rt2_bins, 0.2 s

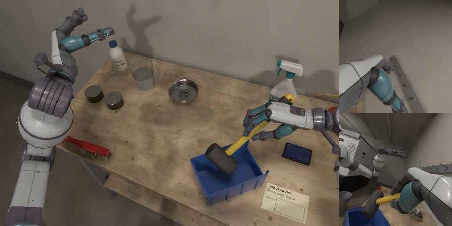R 710 -148 285, -27 61 -75, 7 79 61, 11, tips 21 41 152, 33 72 154, 8 73 153. L 698 337 585, 94 -32 9, -32 -95 -2, 119, tips 21 14 152, 30 -130 154, 6 -130 154. Camera 245 -190 968, 50 36 -78, 45 -89 -12

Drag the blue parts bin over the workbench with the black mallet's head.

0 128 128 125 128 128 128 255 128 128 128 128 128 128 128 128 128 128 128 128 128 128 128 0 128 128 128 128 128 128 128 128 128
